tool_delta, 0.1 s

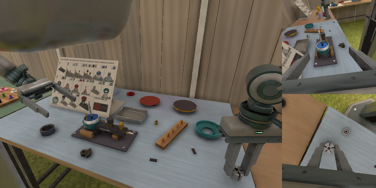R 260 375 291, 0 100 0, -100 0 2, 35. L -348 301 553, 84 41 -35, -39 0 -92, 128. Base. Camera 431, -1 42 91, 100 2 0

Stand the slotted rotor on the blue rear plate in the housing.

R471535470500500497494 L500500500 B500500500
